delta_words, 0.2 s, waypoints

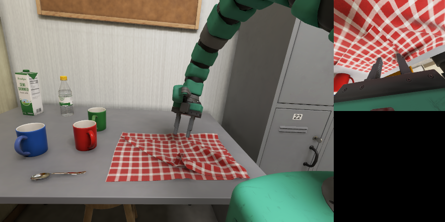R 79 283 612, -17 91 -38, 91 -1 -42, 40. Camera 362, 2 31 95, 100 -8 0

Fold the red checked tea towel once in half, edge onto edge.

R left 16 down 29 away 44 tipnear 12 ccw 19 tipleft 3
